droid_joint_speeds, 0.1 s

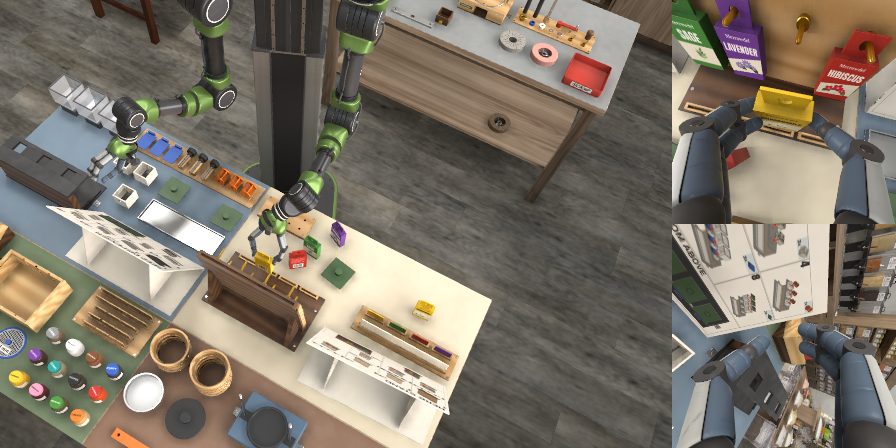R joints 40 -5 126 0 -100 0, 444 -528 1056, 66 -55 -50, 38 -33 86, 32, tips 0 -25 145, 12 23 146, -12 24 147. L joints -17 4 93 44 -63 68, 601 -2 935, 65 -16 -74, -25 -97 0, 50, tips 0 33 145, 12 -36 147, -12 -31 146. Torso joints 726. Base. Camera 1404 145 2602, -49 4 -87, -6 99 8

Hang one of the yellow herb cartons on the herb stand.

[0.01, 0.00, 0.01, 0.00, 0.00, -0.01, 0.75, 0.000, 0.000, 0.000, 0.000, 0.000, 0.000, 0.000, 0.000, 0.000, -0.04, 0.29, -0.40, -0.04, 0.05, -0.10, 0.72, 0.000, 0.000, 0.000, 0.000, 0.000, 0.000, 0.000, 0.000, 0.000, 0.000, 0.000, 0.000, 0.00]
